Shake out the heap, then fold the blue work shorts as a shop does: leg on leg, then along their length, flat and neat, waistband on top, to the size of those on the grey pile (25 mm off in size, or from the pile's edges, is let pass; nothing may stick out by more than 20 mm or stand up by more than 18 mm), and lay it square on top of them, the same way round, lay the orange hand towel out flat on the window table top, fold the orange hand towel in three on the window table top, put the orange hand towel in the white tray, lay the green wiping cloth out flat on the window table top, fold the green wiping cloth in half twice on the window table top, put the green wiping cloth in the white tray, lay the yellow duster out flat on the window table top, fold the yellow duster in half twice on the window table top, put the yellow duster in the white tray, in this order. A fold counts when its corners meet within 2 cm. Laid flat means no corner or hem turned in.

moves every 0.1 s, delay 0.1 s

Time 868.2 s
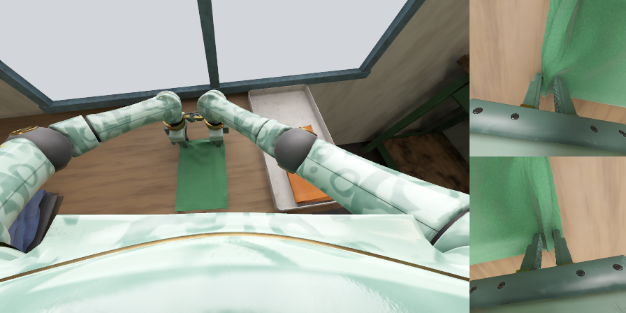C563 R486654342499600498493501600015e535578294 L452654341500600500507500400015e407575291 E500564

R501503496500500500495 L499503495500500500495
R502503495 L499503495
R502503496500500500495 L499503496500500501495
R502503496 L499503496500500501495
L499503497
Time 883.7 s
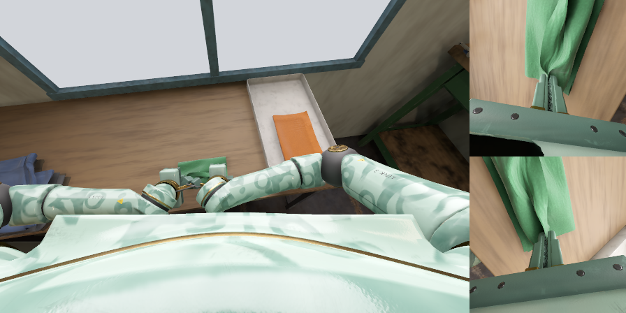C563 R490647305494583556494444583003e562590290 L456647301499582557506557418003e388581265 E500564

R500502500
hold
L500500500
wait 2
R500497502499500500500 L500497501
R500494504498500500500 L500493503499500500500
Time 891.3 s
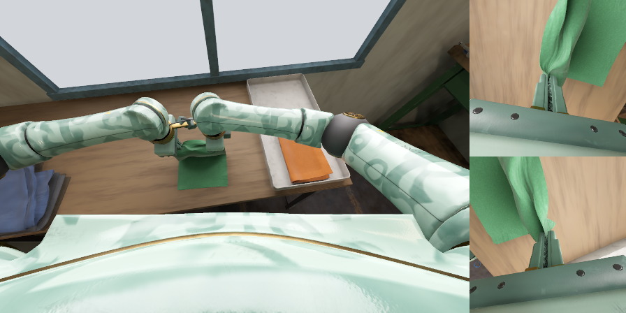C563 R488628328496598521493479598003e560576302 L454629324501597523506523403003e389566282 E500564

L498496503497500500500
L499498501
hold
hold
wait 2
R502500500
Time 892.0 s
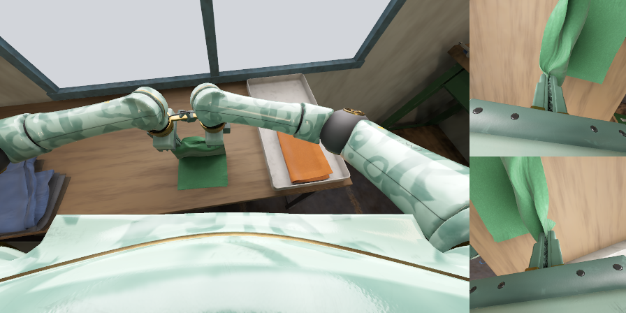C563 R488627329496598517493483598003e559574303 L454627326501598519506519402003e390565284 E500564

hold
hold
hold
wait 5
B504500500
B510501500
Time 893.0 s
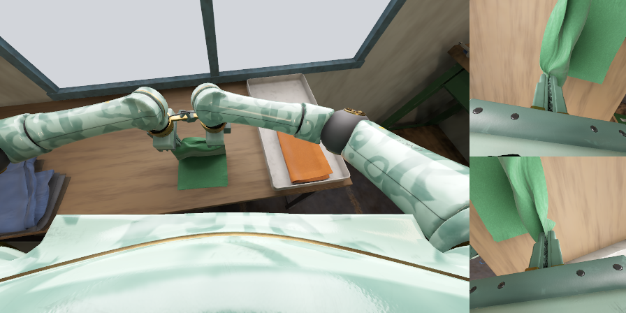C563 R488627329496598517493483598003e560574303 L454627326501598519506519402003e390565284 E500564

R500500501499500500500 L500500501499500500500 B515501500
B520501500
B523501501
B524501501
B524501500
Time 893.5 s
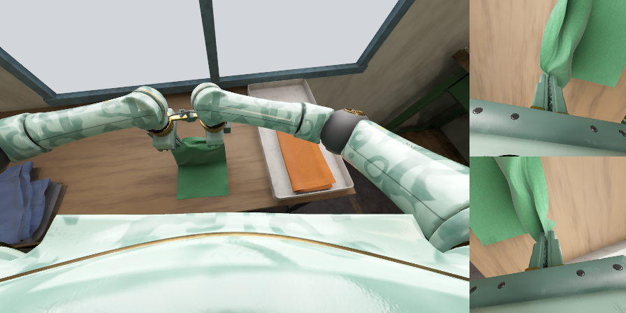C563 R488627329496599517493483598003e560574301 L454627326501598518506518402003e390564283 E500564

B522502500
B519501500
B515501500
B509501500
hold
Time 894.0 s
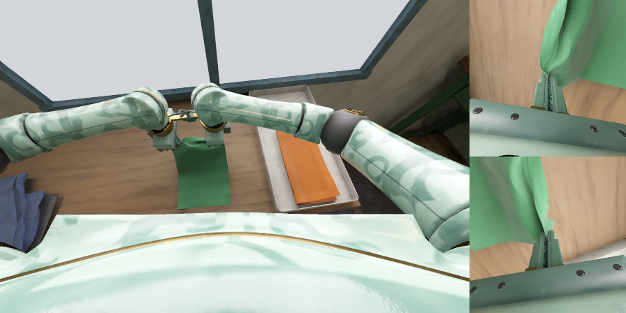C563 R488627329496599516493483598003e559574302 L454627326501598518506518402003e390564283 E500564

hold
hold
hold
R500503502499500500500 L500503503499500500500
R500506503498500500500 L500505504498500500500
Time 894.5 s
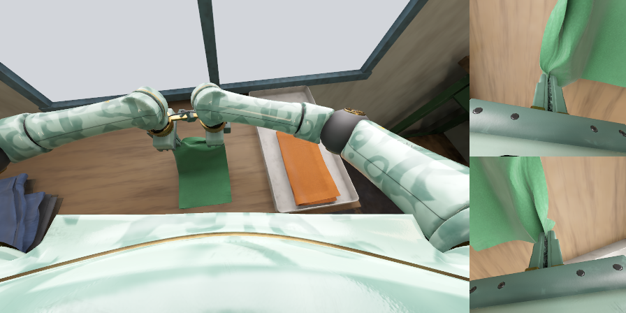C563 R488627329496599516493483598003e559574303 L454628326501598518506518402003e390564284 E500564

R500510504496500500500 L500509506496500500500
R501513506495500500500 L499513508495500500500
R501513508495500500500 L499514509495500500500
R501513508495500500500 L499514508495500499500
R501513508495500499500 L499514508495500499500
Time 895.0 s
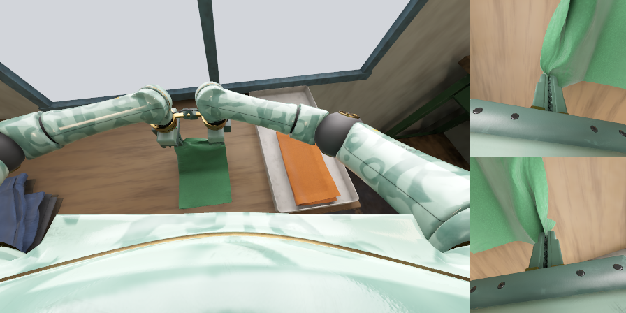C563 R488634332496600508493492599003e557576302 L454634330501599510506510401003e393566286 E500564

R500513508495500499500 L499514508495500500500
R500513507496500500500 L499513509495500500500
R500513507497500500500 L499513508496500500500
R500513506498500500500 L499513506
R500513505 L500512505
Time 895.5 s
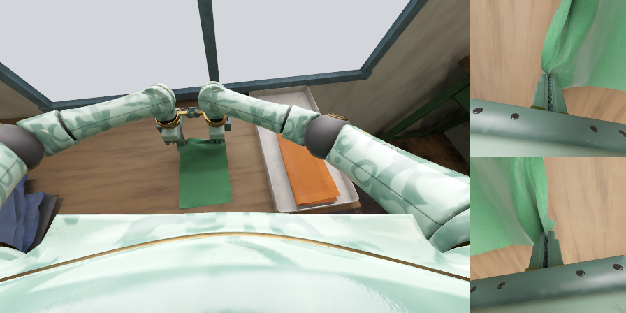C563 R488641337497600500493500600003e551576301 L453641334502600502506501400003e398569289 E500564

R500513505 L500512505500500500500
R500512505 L500512504
R499512505 L500512504
R499511505 L500511504
R499510503 L500511504
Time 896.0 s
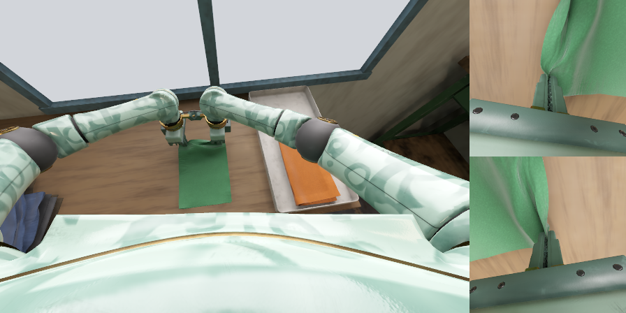C563 R488648339497600499493500600003e546577299 L453648337502600501506501400003e402572289 E500564

R500510503 L500511503
R501508502 L500508501
R500506501 L500505500
L500503500
hold
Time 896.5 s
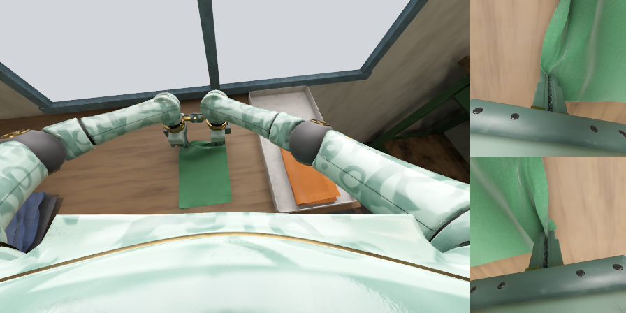C563 R488653341497600500493500600003e543577298 L453653338502600501506501400003e404575289 E500564

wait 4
R500499500
hold
hold
hold
R500500502501500500500 L500499502501500500500
R500500504502500500500 L500499504502500501500
R499499506504500500500 L501499506504500501500
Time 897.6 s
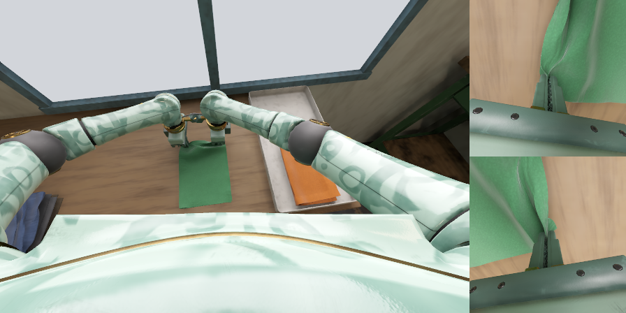C563 R488653341497600500493499600003e542577298 L453653339502600502506502400003e404575289 E500564

R499499507506500500500 L501499508506500500500
R500499508507500500500 L501499509507500500500
R500500508506500501500 L500499509506500500500
R500500507505500501500 L500499507505500500500
R499500504504500500500 L500500504504499501500
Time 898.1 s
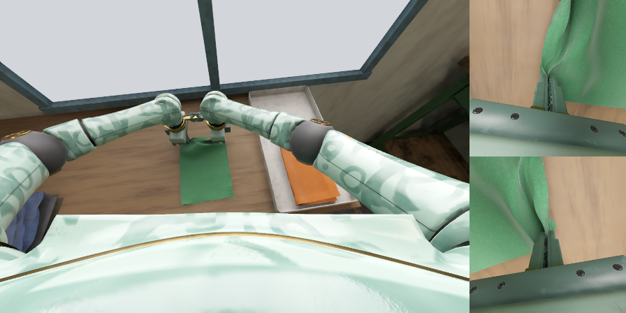C563 R488652345496599510493490599003e543577298 L454653343501599512506512401003e404575289 E500564

L500500501
R500499500
hold
hold
R500500500
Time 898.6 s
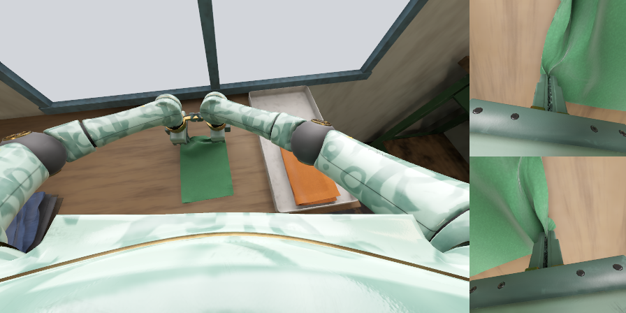C563 R487652346496599513493486599003e544577298 L453653344500599515506515401003e404576289 E500564

hold
hold
R500500500500500500514 L500499501500500500515
R500500501500500500509 L500499502500500500508
R499499502 L500499503
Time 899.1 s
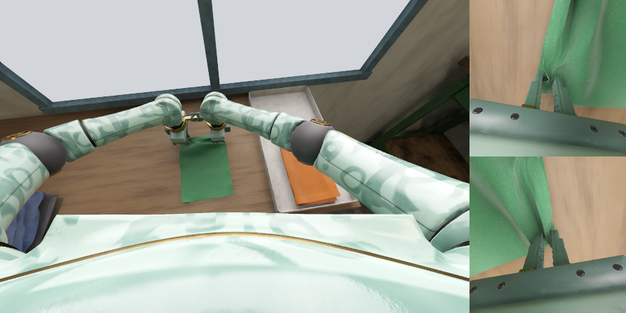C563 R487653347497599513493487599016e543577298 L453653344500599515506515401016e404576289 E500564

R499499503500501500507 L500499504500500500508
R500499504 L500499504
R501499504500500500508 L500498503500500500516
R500499503 L500498503
R499499503500500500507 L500498503500500500523
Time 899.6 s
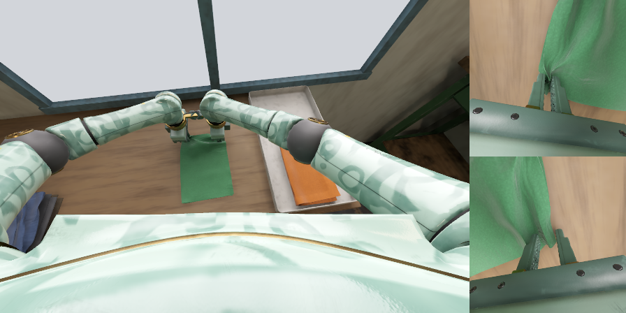C563 R487652349497599513494487599027e541576298 L453652346501599515506515401012e405575290 E500564

R499498503 L501498503
R500497502500500500503 L501497503
R501493500499500500500 L500493500499500500500
R502490497498500500500 L500490497498500500504
R501488495498500500500 L500488495498500500500
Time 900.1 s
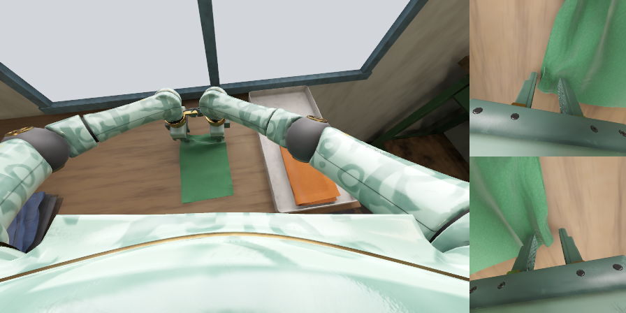C563 R487650349497599512493488599037e540575298 L454650347501599514506514401038e406575290 E500564

R499487494497500500503 L501486495497500500500
R500486494 L501485494497500499500
R500487493497500500500 L500487494497500499500
R500490494 L500490495
R500493496498500500500 L501493496498500500505
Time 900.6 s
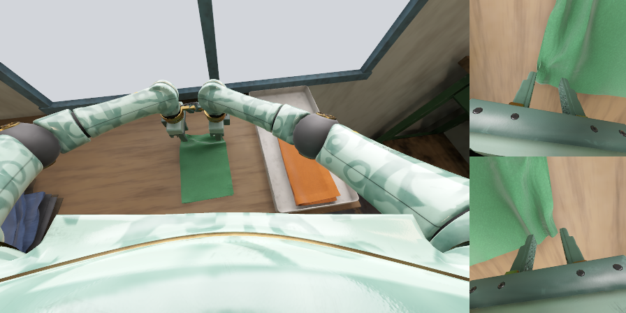C563 R487644346496600507493492599040e544574300 L454643345502600509507509401038e403571291 E500564

hold
L500499499500500501497
R500499500
L500499500500501500500
hold
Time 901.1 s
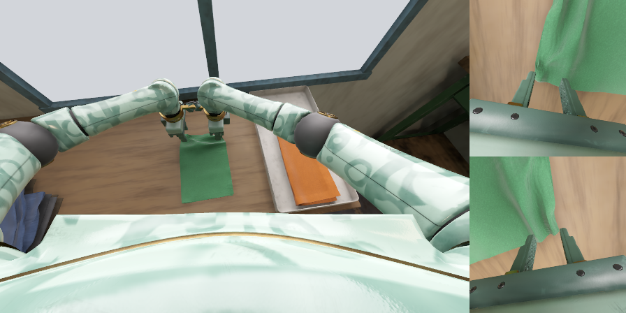C563 R487642346496600506494494600040e545574300 L454642344501600508506508401040e403571291 E500564

hold
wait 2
R501500492500499500500 L501500492500499500500
R502500484499499499500 L502501483499499500500
R504500474498499499500 L503501473498498500500
R505500467498498500500e521509498 L504501465498498500500
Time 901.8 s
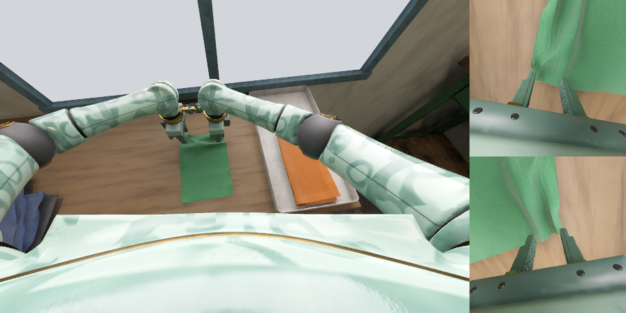C563 R487643343497600506493494600040e547575300 L454642341501600508507507401040e401571290 E500564

R505500464497498500500 L506501461497498500500
R505501463497498500500 L508501461497498499500
R504502462497498500500 L508501461497498499500
R504503463497498500500 L506501463497498500500
R504505470497498499500 L504504470
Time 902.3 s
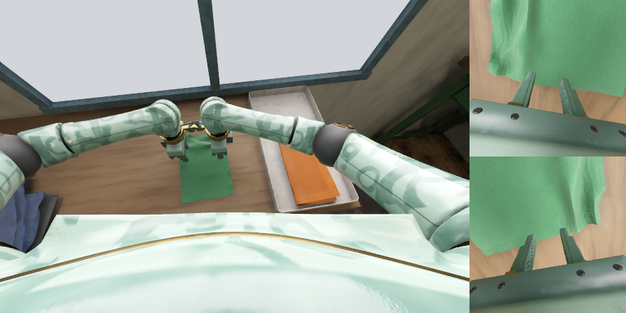C563 R490643324497600502489498599040e558581298 L458643321502600504511503401040e396572285 E500564

R503508478 L503508477498499500500
R502511485 L502512484
R501513490 L502513489
R501513492 L503513491
R501513492 L502512492
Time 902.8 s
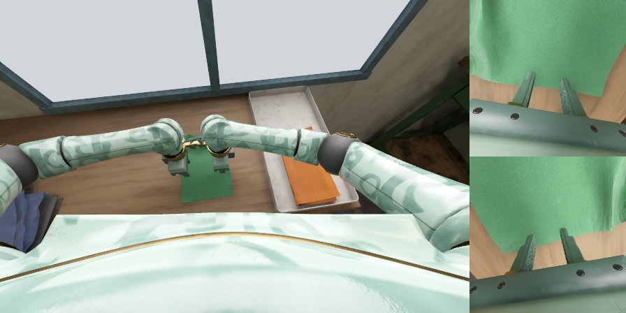C563 R492648314498600500488500599040e561585295 L459648310502600501512501401040e395575281 E500564

R500510494 L501510493
R500506495 L500507495
R500503497 L500504497
hold
hold
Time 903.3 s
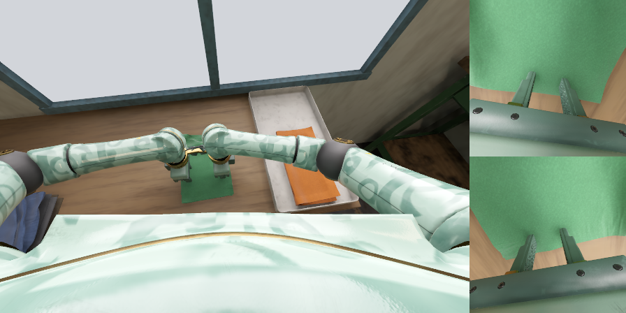C563 R492653311498600499488500599040e561587293 L460653307502600501512501401040e395577279 E500564

R500499500
hold
hold
R500500500
L500500500
R500501500 L500501500
hold
hold
R500500499 L501500499
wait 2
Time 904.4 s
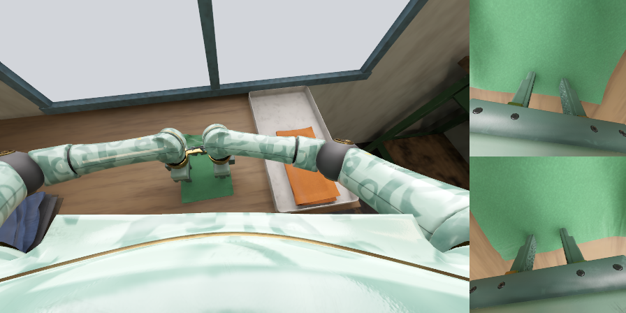C563 R492653311498600499488500599040e561587293 L460653307502600501512501401040e396578279 E500564

R500500500 L500500500
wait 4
R500500500 L500500500
R500501500
L500501499
hold
R500500499
R500501499 L500500500
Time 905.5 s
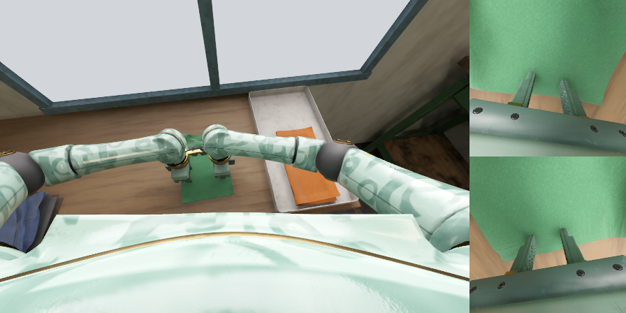C563 R492654311498600499488500599040e560587292 L460654307502600501512501401040e396578279 E500564

hold
hold
L500500500
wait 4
L500500499
R500501500 L500501499
L500501500
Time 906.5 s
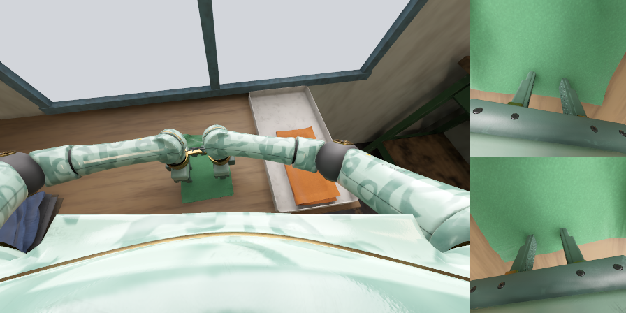C563 R492654311498600499488500599040e560588292 L460654307502600501512501401040e396578279 E500564

hold
L500500500
hold
R500500500 L500501500
hold
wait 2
